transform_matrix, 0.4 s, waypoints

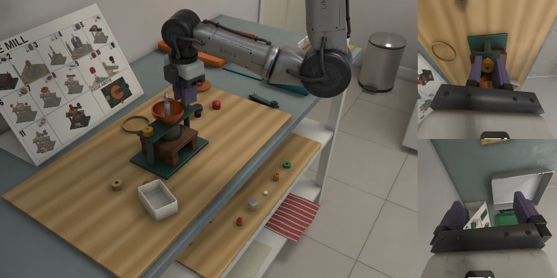R 583 -214 1225, 0 0 -100, 0 100 0, 94. L 115 9 996, -1 0 -100, 31 95 0, 24. Base. Camera 829 525 1526, -68 -42 -60, -53 85 0
right matrix: -1.000 0.000 0.000 0.583 0.000 1.000 -0.001 -0.214 0.000 -0.001 -1.000 1.225; gripper: 0.094
left matrix: -0.952 0.305 -0.013 0.115 0.305 0.952 0.004 0.009 0.013 -0.001 -1.000 0.996; gripper: 0.024
base: 0.000 0.000 0.000

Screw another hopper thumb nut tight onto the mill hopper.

left matrix: -0.952 0.305 -0.011 0.115 0.304 0.952 0.009 0.009 0.013 0.005 -1.000 0.990; gripper: 0.014
base: -0.001 0.000 0.000
